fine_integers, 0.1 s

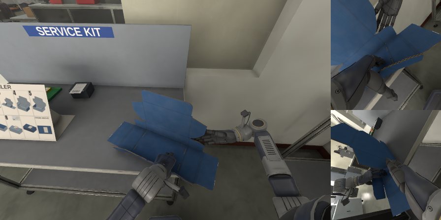R 389 -198 960, -67 73 -10, 70 58 -42, 28, tips 55 103 75, 27 143 97, 4 151 106, -18 145 98, -40 123 85. L 335 -29 864, 5 -2 -100, -89 45 -5, 96, tips 15 12 123, 21 -106 124, 4 -106 125, -12 -106 122, -28 -104 103. Base. Camera 112 -5 1476, 71 -3 -71, -5 -100 0
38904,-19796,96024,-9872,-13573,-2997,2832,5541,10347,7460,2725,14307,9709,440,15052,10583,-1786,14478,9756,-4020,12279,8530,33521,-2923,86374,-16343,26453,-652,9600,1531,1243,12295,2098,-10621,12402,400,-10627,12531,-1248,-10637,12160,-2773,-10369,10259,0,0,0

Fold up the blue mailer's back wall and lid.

39173,-20192,96285,-10241,-12376,-3432,2921,5504,10341,7469,2731,14293,9725,440,15252,10283,-1792,14463,9772,-4028,12242,8553,33010,-2673,84984,-16559,26772,188,8894,1489,1271,12255,2090,-10620,12416,401,-9251,12915,-1242,-10657,12154,-2785,-10481,10228,1,0,-1
